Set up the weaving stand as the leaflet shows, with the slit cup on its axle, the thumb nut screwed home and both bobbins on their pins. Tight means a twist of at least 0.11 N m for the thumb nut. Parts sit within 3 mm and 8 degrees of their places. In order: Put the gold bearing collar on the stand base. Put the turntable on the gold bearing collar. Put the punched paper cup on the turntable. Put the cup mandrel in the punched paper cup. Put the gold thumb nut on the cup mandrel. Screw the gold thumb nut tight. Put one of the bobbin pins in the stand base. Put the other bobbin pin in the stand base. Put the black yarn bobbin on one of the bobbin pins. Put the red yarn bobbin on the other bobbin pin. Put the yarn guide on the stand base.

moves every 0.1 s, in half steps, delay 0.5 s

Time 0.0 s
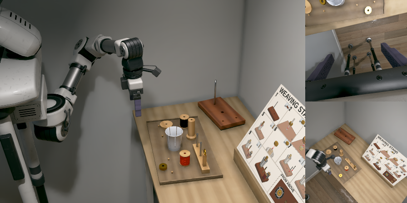C530 R477685565500600500523500403110e425656632

hold
B504498500
B513492500
B525484500
B537476500
B547471500
B552468500
B552467500
B549469500
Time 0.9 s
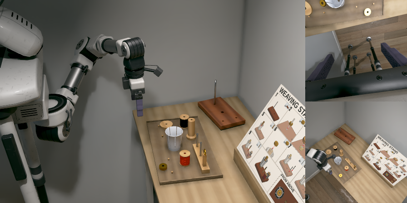C530 R480685564500600500523500403110e427656631

B543473500
B533479500
B521487500
hold
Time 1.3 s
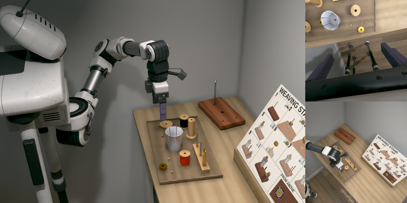C530 R502685556500600500523500403110e447656625

hold
hold
hold
hold
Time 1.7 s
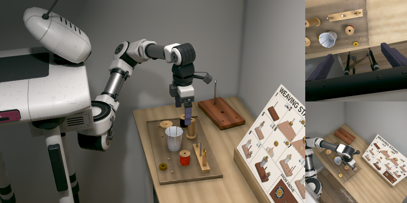C530 R521685549500600500523500403110e467656617

hold
hold
R499502504500496500500
R497506512500488500495
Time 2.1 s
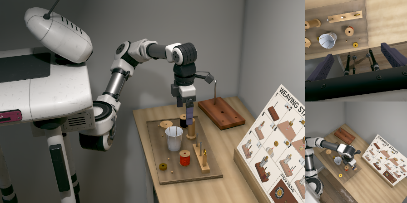C530 R521685549500600500523500403110e469656617

R496512522500478500500
R494514529500470500490
R493518535500466500500
R492518537500464500496
R491520539500462500500
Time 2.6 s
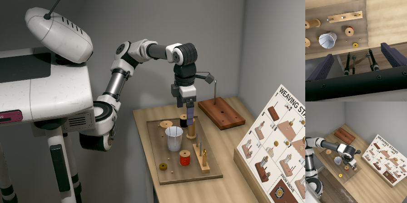C530 R522685550500600500525500403110e469656617

R492518537500462500495e452496508
R492518537500462500500
R492518537500464500496e466512511
R491520539500464500500
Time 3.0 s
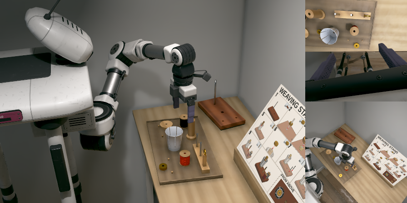C530 R520688556500600500545500411096e463656619

R491520539500462500495
R492518537500462500500e472518511
R492516537500462500496e483532516
R493518540500462500500
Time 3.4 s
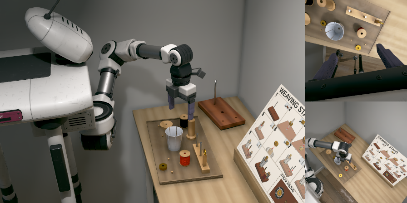C530 R519692564500600500568500426087e453656621

R491518539500462500495
R490518537502464501500
R490520537502464501496
R491520539500462500500
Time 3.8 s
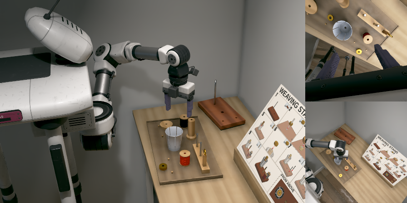C530 R517696572500600500585500447078e447659623

R491520539500462500495
R491518539500462500500
R492520537500464500496
R491520539500464500500
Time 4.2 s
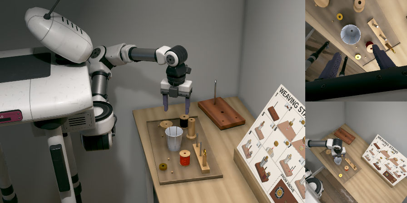C530 R515700580500600500596500472069e441663625

R491520539500462500495
R492518537500462500500
R490518537500462500496
R493516535500464500500
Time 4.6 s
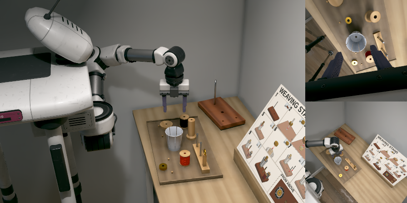C530 R513704588500600500600500499060e434663625

R493514533500468500500e482508499
R495512526502476501500
R495508517502484501500
R498504508500492500500
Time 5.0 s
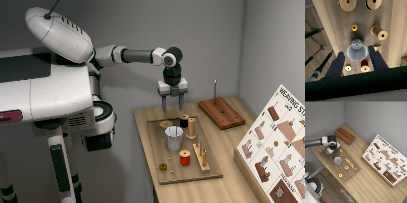C530 R511708596500600500597500525051e427664624

R499502502500498500503
hold
hold
hold
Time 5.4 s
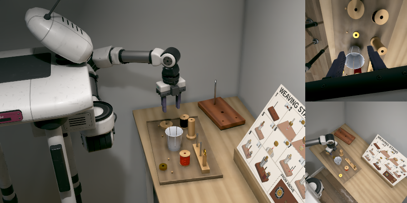C530 R510711602500600500589500545051e424665623

R500500500500500500496
hold
hold
R500514500
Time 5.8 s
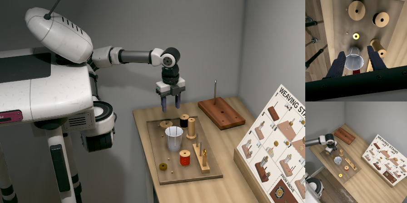C530 R510712602500600500588500547054e423664623

R498532499500500500496
R500558500
R500576500501500498497
R501588498
R498588499500500500500
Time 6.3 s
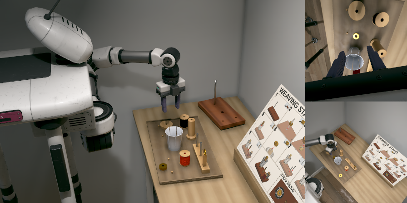C530 R510712602500600500588500547050e423664623

R500568500
R500544500
R500522500
R500508500500500500503
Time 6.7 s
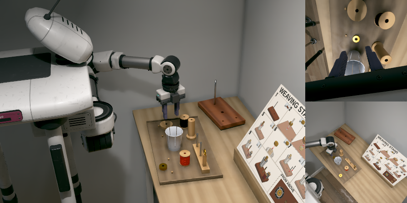C530 R510722602500600500588500547043e423669625

hold
hold
hold
R500500500500500500503
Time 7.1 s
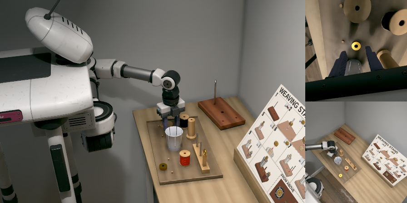C530 R510737602500600500588500547043e423675627

R500500500500500500503
R500500500500500500496
hold
hold
hold
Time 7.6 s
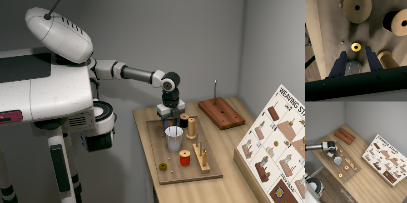C530 R510738602500600500588500547043e423676627

hold
R500508500
R499518502
R499530502
R498538499
R500534500
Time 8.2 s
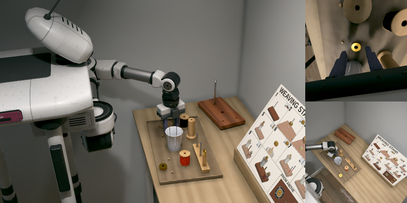C530 R510738602500600500588500547042e423676627

R500526500
hold
R500504500
hold
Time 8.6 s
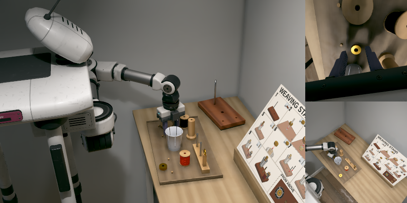C530 R510742603500600500588500547042e423677628

hold
R500502500500500500496
hold
R500502500500500500496
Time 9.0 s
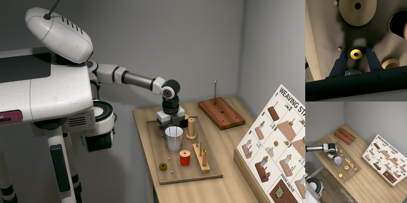C530 R510747603500600500588500547042e424680629

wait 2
R500502500500500500496
hold
R500502500500500500496
hold
R500502500500500500496
hold
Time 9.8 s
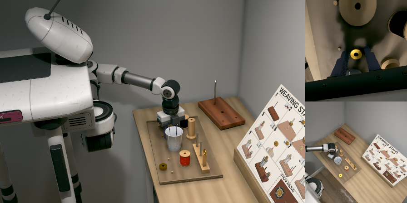C530 R510747603500600500588500547034e424680629

R500502500500500500496
hold
R500502500500500500496
hold
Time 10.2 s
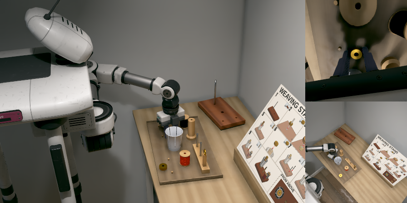C530 R510746603500600500588500547026e424680629

R500502500500500500496
R500502500500500500505
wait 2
R500498500
R500488500e500488500
R500472500e500472500
R500456500e500460500
R500446500e500454500
R499448502e500452500
R499450502e500450500
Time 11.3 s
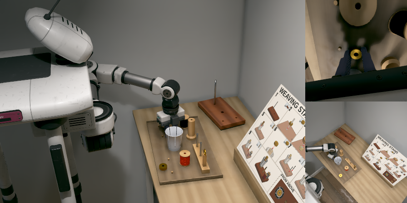C530 R510746603500600500588500547025e424680629

R500452500e500452500
R500452500e500452500
R500454500e500452500
R500454500e500452500
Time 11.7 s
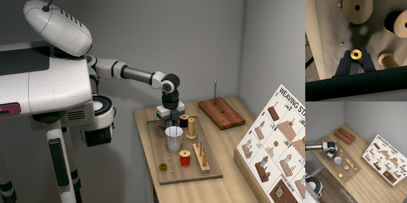C530 R510738602500600500588500547025e423672628

R500454500e502454501
R500456500e502454501
R500464500e502458501
R500476500e502470501
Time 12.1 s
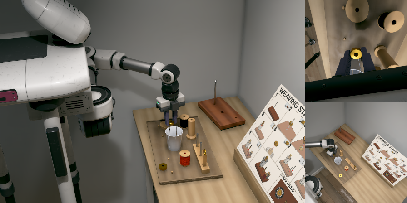C530 R510728603500600500588500547025e423662628

hold
hold
hold
hold
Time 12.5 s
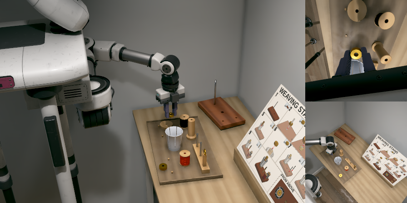C530 R510718603500600500588500547025e423652628

hold
R508496508
R519494520
R535490539
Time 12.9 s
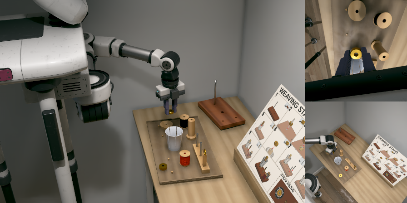C530 R510716603500600500588500547025e424649629

R550486553
R561482564
R567480568
R568478570
R568478570
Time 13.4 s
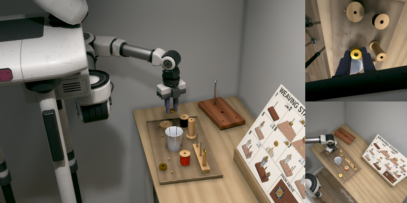C530 R511715605500600500588500547025e425649629

R570480571
R570480571
R570480571
R568480570
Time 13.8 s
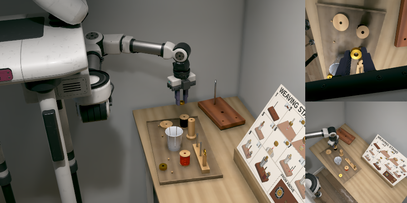C530 R523712617500600499588501547025e434649630

R563482567
R558484561
R543488547
R527492530
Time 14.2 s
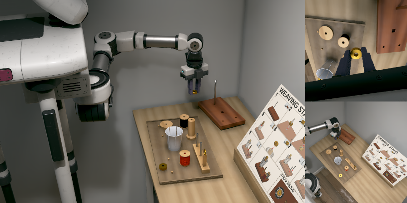C530 R537707631500600499588501547025e447649631

R512496516
hold
hold
hold
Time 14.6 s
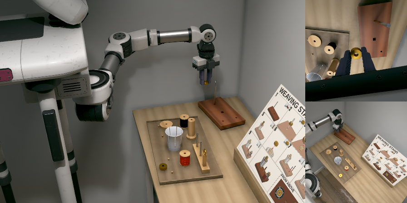C530 R550704645500600499588501547025e462650629

R509498511
R518498526
R530498541
R538496550
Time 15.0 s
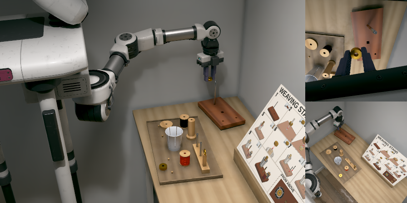C530 R554703649500600500588500547025e467650628

R535494547
R525496536
R511498520
hold
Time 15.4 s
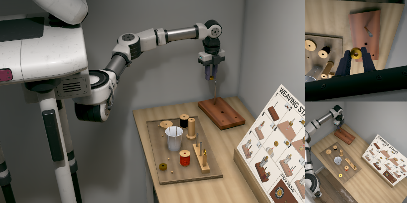C530 R557702653500600500588500547025e469650627

hold
R500504500
R502512501
R499522502
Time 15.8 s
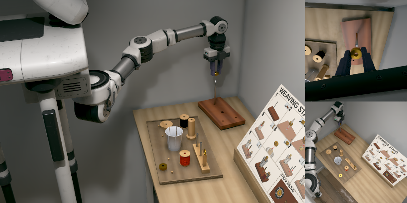C530 R563702661500600499588500547025e481652622

R499530502
R499530502
R500524500
R498516499
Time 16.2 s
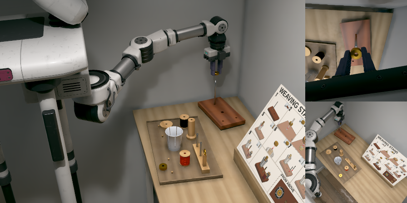C530 R563702662500600500588500547025e482652622

R498512499
R500510500
R499512502
R499514502
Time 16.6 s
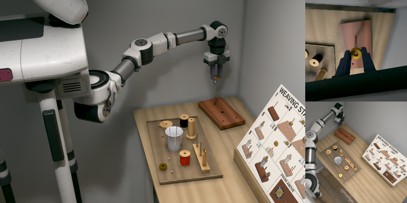C530 R563708662500600500588500547025e482655623

R499510502
R499510502
R499508504
R499510504
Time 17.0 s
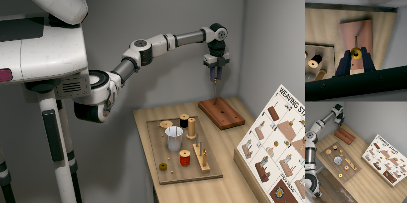C530 R563710662500600500588500547025e481656623

hold
hold
hold
R499506504
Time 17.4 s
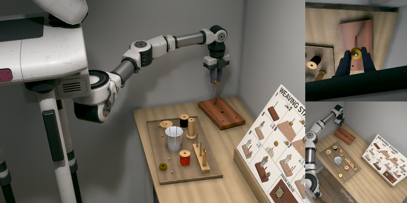C530 R563712662500600500588500547025e481657623

R499514504
R499528504
R499536504
R499544504
R499544504
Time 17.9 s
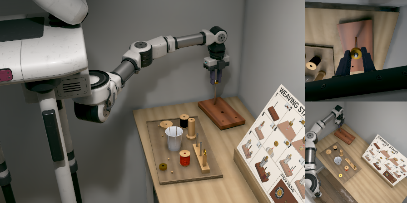C530 R563713662500600500588500547025e481658624

R499544504
R499540504
R499532504
R499522502
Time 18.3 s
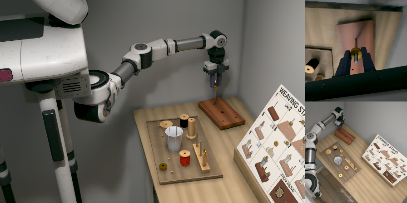C530 R563719662500600500588500547025e481660624

hold
hold
hold
R499500502500500500521
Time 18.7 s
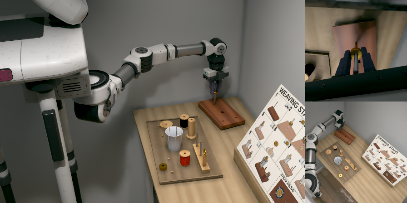C530 R563727662500600500588500547025e481664624

hold
hold
hold
hold
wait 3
